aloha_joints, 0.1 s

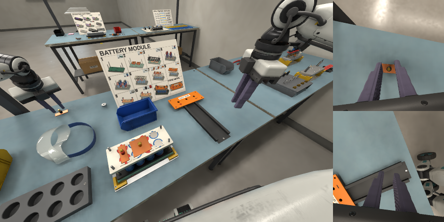R joints 122 74 -103 112 -75 104 -31, 380 -371 150, 0 -1 -100, -93 36 0, 22. L joints 99 31 -115 43 -84 68 -134, 695 396 36, 29 18 -94, 54 -84 0, 27. Torso joints 305. Base. Camera 148 -23 426, 67 -20 -71, -28 -96 0
[1.725, 0.533, -2.000, 0.758, -1.469, 1.182, -2.335, 0.21, 2.138, 1.292, -1.796, 1.946, -1.315, 1.815, -0.537, 0.17, 0.305, 0.000, 0.000, 0.000]

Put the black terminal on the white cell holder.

[1.699, 0.528, -2.000, 0.754, -1.475, 1.158, -2.328, 0.21, 2.138, 1.292, -1.796, 1.946, -1.315, 1.815, -0.537, 0.17, 0.305, 0.000, 0.000, 0.000]
